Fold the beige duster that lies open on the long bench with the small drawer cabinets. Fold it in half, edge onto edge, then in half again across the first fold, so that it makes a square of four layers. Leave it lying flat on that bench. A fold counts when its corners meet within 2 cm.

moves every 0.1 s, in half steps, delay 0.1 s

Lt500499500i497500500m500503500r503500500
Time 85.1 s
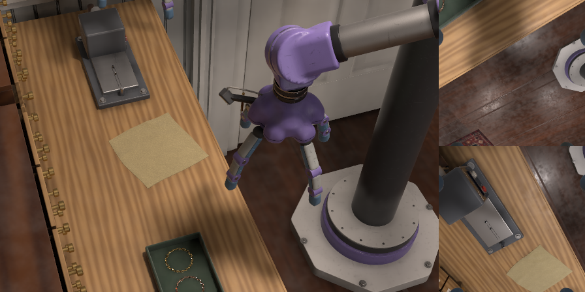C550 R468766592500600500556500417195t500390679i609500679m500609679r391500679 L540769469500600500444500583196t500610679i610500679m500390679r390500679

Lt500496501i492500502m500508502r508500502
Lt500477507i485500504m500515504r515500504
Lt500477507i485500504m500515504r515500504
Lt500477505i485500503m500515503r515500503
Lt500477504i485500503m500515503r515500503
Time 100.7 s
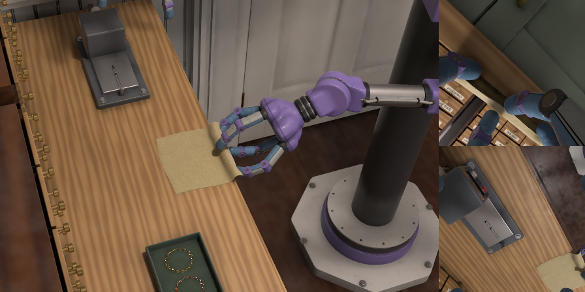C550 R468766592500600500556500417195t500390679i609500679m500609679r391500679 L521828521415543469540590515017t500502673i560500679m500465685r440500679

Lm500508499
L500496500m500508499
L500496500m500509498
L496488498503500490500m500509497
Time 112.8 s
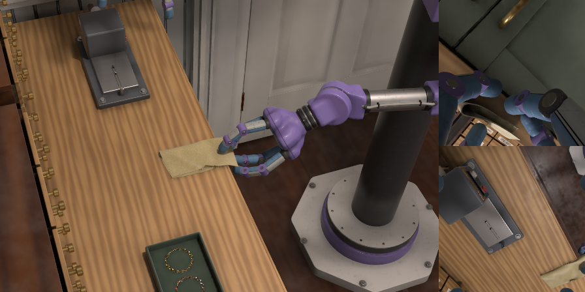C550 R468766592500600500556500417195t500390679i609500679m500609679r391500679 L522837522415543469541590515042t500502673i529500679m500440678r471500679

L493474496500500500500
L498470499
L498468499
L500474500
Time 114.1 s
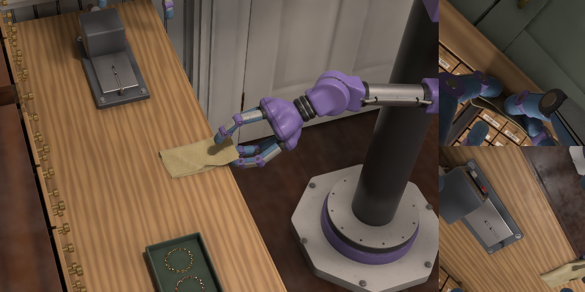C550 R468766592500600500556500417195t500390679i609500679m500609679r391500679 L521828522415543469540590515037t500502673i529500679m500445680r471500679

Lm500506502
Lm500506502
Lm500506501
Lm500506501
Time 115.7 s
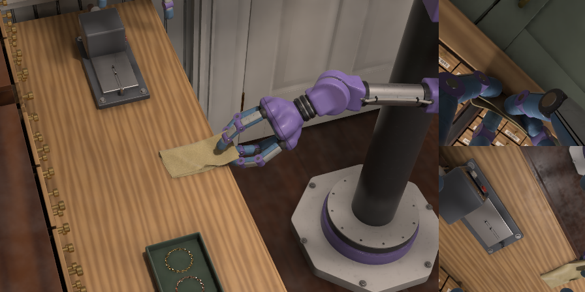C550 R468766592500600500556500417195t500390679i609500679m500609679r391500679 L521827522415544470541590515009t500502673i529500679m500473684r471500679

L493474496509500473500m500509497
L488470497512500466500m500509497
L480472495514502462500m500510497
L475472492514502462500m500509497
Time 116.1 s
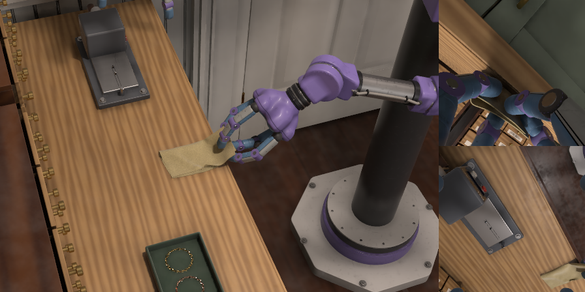C550 R468766592500600500556500417195t500390679i609500679m500609679r391500679 L519822521427563474559578521000t500502673i529500679m500483681r471500679

L471476490514502462500m500509497
L468480489513502460500m500509496
L461482485514502458500
L454484484515502456500
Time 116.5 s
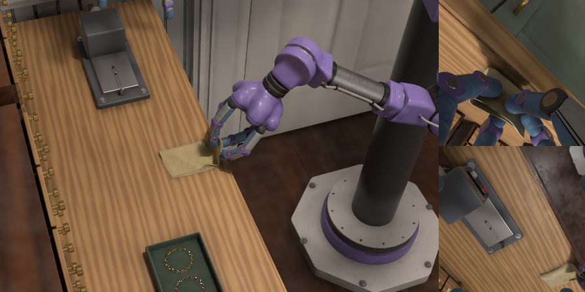C550 R468766592500600500556500417195t500390679i609500679m500609679r391500679 L512818519447583482579556526000t500503673i529500679m500485681r471500679

L449486482516502454500t500500501
L445488480515502452500t500501501
L444492479514502453500t500502502
L446498482515502456500
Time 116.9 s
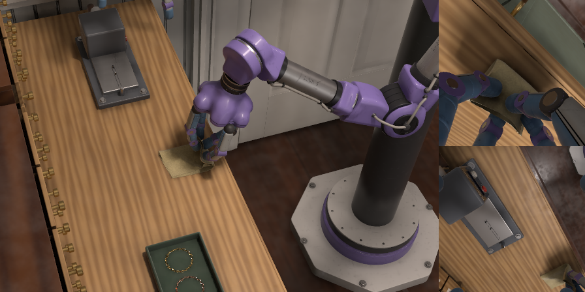C550 R468766592500600500556500417195t500390679i609500679m500609679r391500679 L502817516477597493593524529000t500504675i529500679m500485681r471500679

L450504484512502461500
L452508483508502470500
L458514486504502482500
L468520489502502492500t500499500
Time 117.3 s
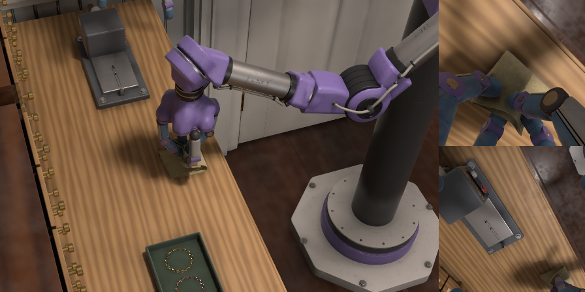C550 R468766592500600500556500417195t500390679i609500679m500609679r391500679 L493818513500600500596500529000t500506676i529500679m500487680r471500679

L478522494
L490514497
hold
hold
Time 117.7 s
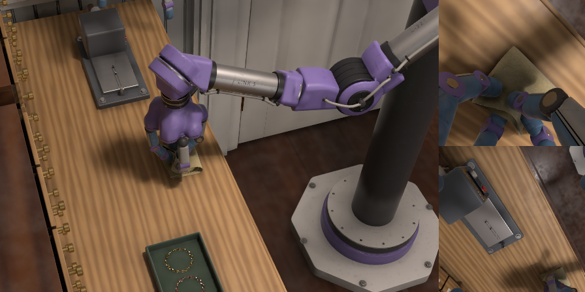C550 R468766592500600500556500417195t500390679i609500679m500609679r391500679 L490821512501600500596499528000t500506677i529500679m500487680r471500679

hold
hold
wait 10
Li503500500m500494500r497500500
hold
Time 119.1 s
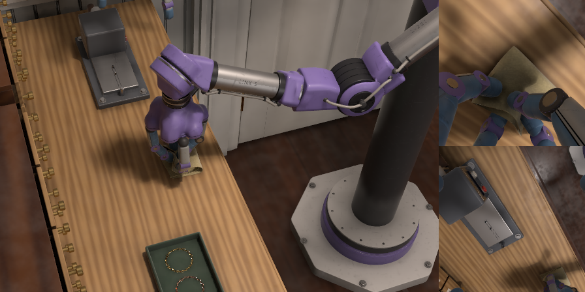C550 R468766592500600500556500417195t500390679i609500679m500609679r391500679 L490821512501600500596499528000t500506677i529500679m500487680r471500679

hold
Lm500494500
Lm500494500
Lm500494500
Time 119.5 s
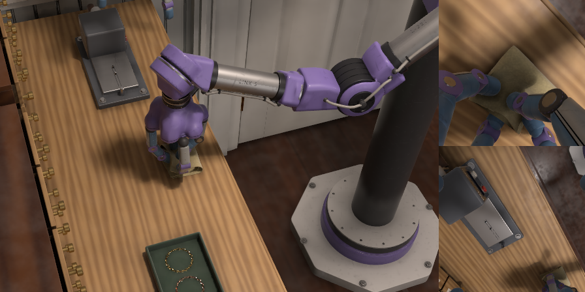C550 R468766592500600500556500417195t500390679i609500679m500609679r391500679 L490821512501600500596499528006t500505676i532500679m500480680r468500679

Lm500494500
Lm500494500
Lm500494500
Lm500494500
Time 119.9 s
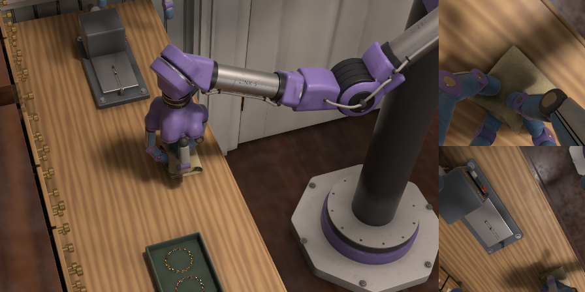C550 R468766592500600500556500417195t500390679i609500679m500609679r391500679 L490821512501600500596499528012t500505676i532500679m500473680r468500679

Lm500494499
Lm500494499
Lm500494499
Lm500494499
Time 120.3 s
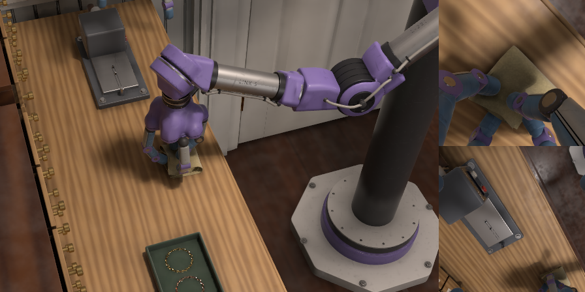C550 R468766592500600500556500417195t500390679i609500679m500609679r391500679 L490821512501600500596499528019t500505676i532500679m500467679r468500679

L500490500499496502500m500494499
L504480502498490504500m500493500
L518480504m500491500
L533488510500496500500t500501500m500491501
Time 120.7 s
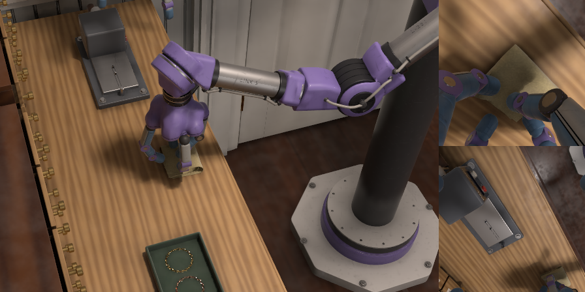C550 R468766592500600500556500417195t500390679i609500679m500609679r391500679 L491818512499600499595501532026t500505676i532500679m500459678r468500679

L543500512m500490501
L542510514m500490501
L527524509t500499499m500490500
L510532503t500497498m500491500
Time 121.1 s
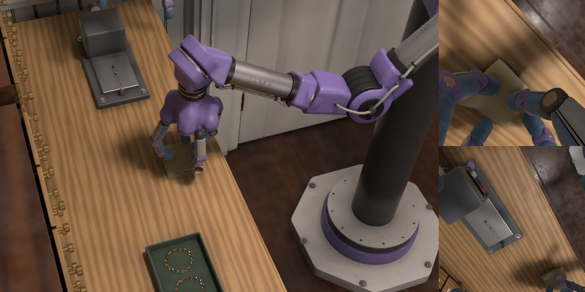C550 R468766592500600500556500417195t500390679i609500679m500609679r391500679 L499819514498600499594502533038t500506676i532500679m500448679r468500679

L502528501
L499516502t500497498
L499502502
L500488500
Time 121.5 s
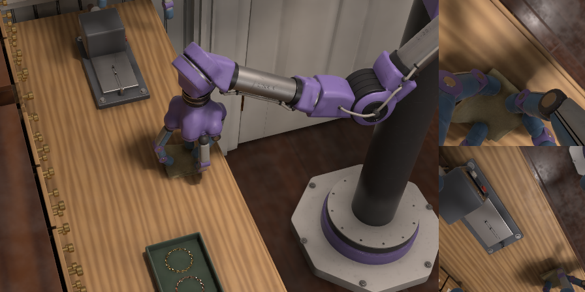C550 R468766592500600500556500417195t500390679i609500679m500609679r391500679 L499823515499600499594501533041t500502674i532500678m500442679r468500678

L500474500
L500464500
L500472500
hold
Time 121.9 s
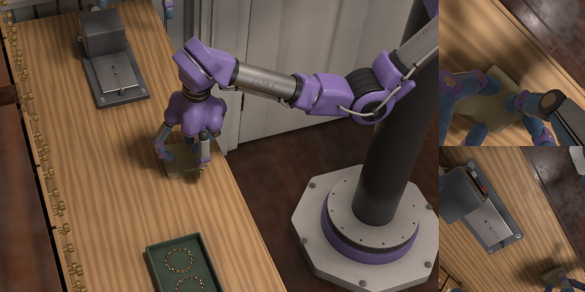C550 R468766592500600500556500417195t500390679i609500679m500609679r391500679 L499818515499600499594501533041t500502673i532500678m500441679r468500679

hold
hold
L517470506496500513500t500527505i503500500m500524500r497500500
L536438513491500527500t500545506i515500500m500512500r485500500
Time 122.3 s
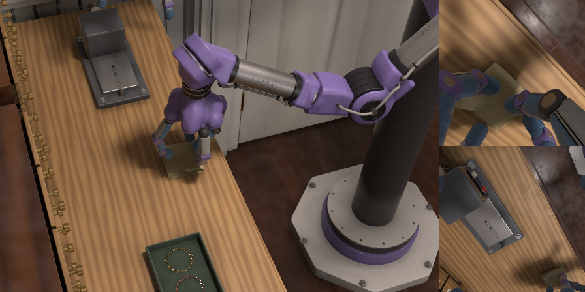C550 R467766592500600500556500417195t500390679i609500679m500609679r391500679 L500815515496600498594505533043t500506674i532500679m500444679r468500679

L549422518489500532500t500552506i527500500m500497500r473500500
L549422518488500534500t500540501i536500500m500475499r464500500
L549420518488498534500t500535499i539500500m500464500r461500500
L548418519488498534500t500539499i540500500m500461500r460500500
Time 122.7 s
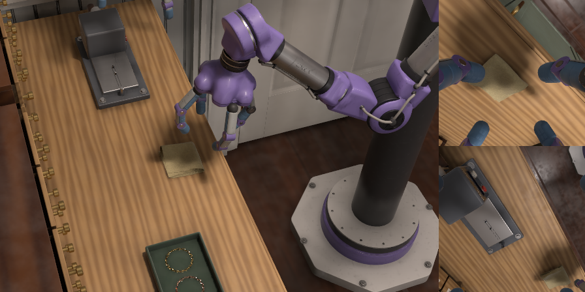C550 R468766592500600500556500417195t500390679i609500679m500609679r391500679 L510798518470595489589532532111t500563680i567500679m500433679r433500679

L533442514492500525500t500543500i540500500m500462500r460500500
L515476505t500533499i525500500m500471499r475500500
Lt500518499i518500499m500482499r482500499
Lt500507499
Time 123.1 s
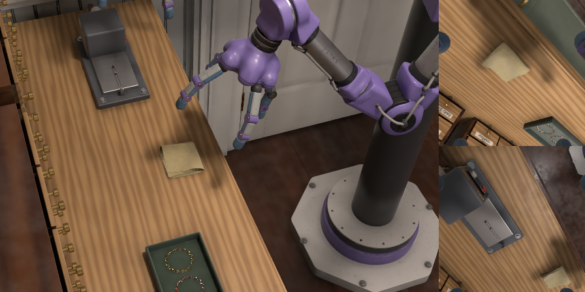C550 R468766592500600500556500417195t500390679i609500679m500609679r391500679 L514790520459590486585543530195t500607679i605500679m500393679r395500679

hold
hold
hold
L485516462501490494500
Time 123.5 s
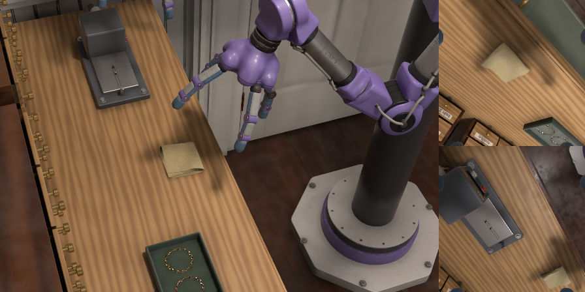C550 R468766592500600500556500417195t500390679i609500679m500609679r391500679 L514790520460590486585543530196t500610679i610500679m500390679r390500679

L470532425503480488500
L463542413504480487500
L464542424505482485500
L465542440506486483500
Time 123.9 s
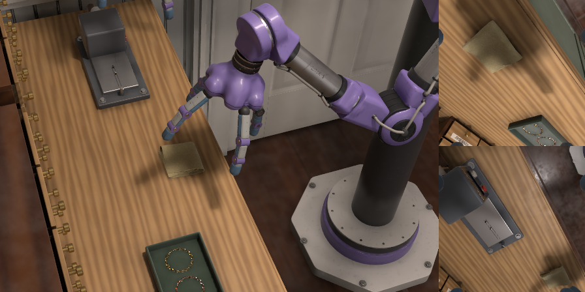C550 R468766592500600500556500417195t500390679i609500679m500609679r391500679 L508798504472594484584533543196t500610679i610500679m500390679r390500679

L464546451506490483500
L466548465507494481500
L467548477510498480500
L467552486513500478500
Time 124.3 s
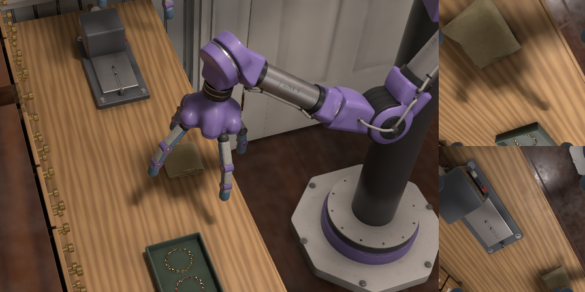C550 R468766592500600500556500417195t500390679i609500679m500609679r391500679 L500808496487599489585517549196t500610679i610500679m500390679r390500679

L470554489513500478500
L480548495511500483500
L492540498507502490500
L499530502503502495500
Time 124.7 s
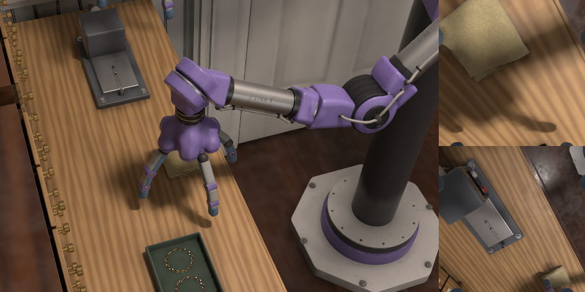C550 R468766592500600500556500417195t500390679i609500679m500609679r391500679 L497819495501600497587501550196t500610679i610500679m500390679r390500679

L499526502501500498500
L499520502
L500516500500500500500
hold
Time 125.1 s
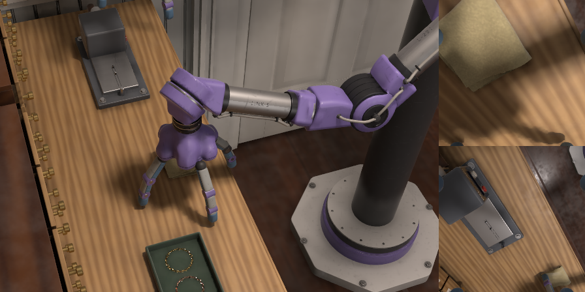C550 R468766592500600500556500417195t500390679i609500679m500609679r391500679 L497823495502600498587499549196t500610679i610500679m500390679r390500679

L500502500
L502492501
L502482501
L500470500496500503500
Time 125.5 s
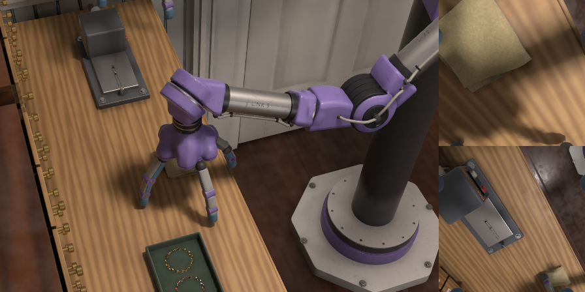C550 R468766592500600500556500417195t500390679i609500679m500609679r391500679 L497821495502600498587499549196t500610679i610500679m500390679r390500679

L500464500495500506500
L502476501497500505500
L502492501
hold
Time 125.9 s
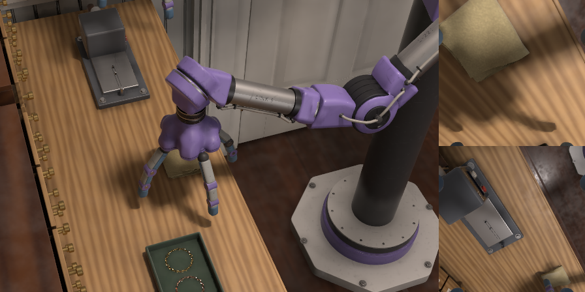C550 R468766592500600500556500417195t500390679i609500679m500609679r391500679 L497816495498600496587503550196t500610679i610500679m500390679r390500679

hold
L515472505493500510500
L530444512487500522500
L540430518485500526500
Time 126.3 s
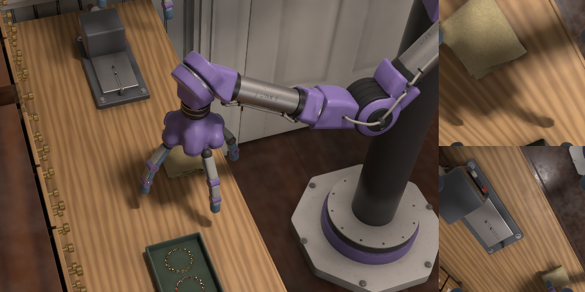C550 R468766592500600500556500417195t500390679i609500679m500609679r391500679 L500810496490599491586513549196t500610679i610500679m500390679r390500679

L539432515485500526500
L538434514485500526500
L539434515486500524500
L537434516486500524500
